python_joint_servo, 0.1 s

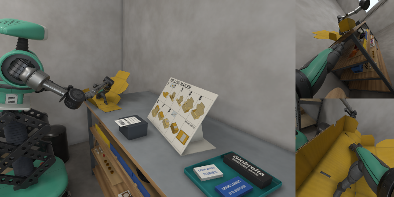R joints 62 23 -47 78 80 -81 -58, 547 -32 777, 1 2 -100, -9 100 2, 96, tips 15 -37 106, 21 130 107, 4 130 108, -13 131 104, -31 125 83. L joints 20 38 7 60 110 -89 -102, 472 357 681, 22 -55 -80, -30 75 -59, 28, tips 55 -104 74, 27 -144 97, 4 -150 106, -17 -144 97, -40 -123 85. Torso joints 175. Base. Camera 114 -1310 1224, 54 79 -29, 83 -56 4
right.servo_j([1.078, 0.396, -0.819, 1.360, 1.397, -1.408, -1.015])
right.gripper.move(0.096)
right.move_thumb(0.015, -0.037, 0.106)
right.move_index(0.021, 0.130, 0.107)
right.move_middle(0.004, 0.130, 0.108)
right.move_ring(-0.013, 0.131, 0.104)
right.move_little(-0.031, 0.125, 0.083)
left.servo_j([0.355, 0.667, 0.122, 1.045, 1.928, -1.547, -1.773])
left.gripper.move(0.028)
left.move_thumb(0.055, -0.104, 0.074)
left.move_index(0.027, -0.144, 0.097)
left.move_middle(0.004, -0.150, 0.106)
left.move_ring(-0.017, -0.144, 0.097)
left.move_little(-0.040, -0.123, 0.085)
torso.move(0.175)
base.move(0.000, 0.000, 0.000)

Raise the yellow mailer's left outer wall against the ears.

right.servo_j([1.079, 0.386, -0.840, 1.333, 1.378, -1.411, -1.019])
right.move_thumb(0.015, -0.032, 0.109)
right.move_middle(0.005, 0.118, 0.114)
right.move_little(-0.031, 0.126, 0.084)
left.servo_j([0.367, 0.621, 0.086, 1.081, 1.902, -1.524, -1.766])
left.move_middle(0.004, -0.153, 0.102)
